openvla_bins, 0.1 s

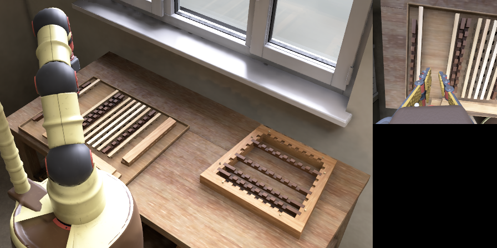R -483 -134 2011, 1 73 68, 88 32 -35, 20. Base. Camera 1388, 0 -73 -68

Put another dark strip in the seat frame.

113 124 131 128 133 132 39 128 128 128
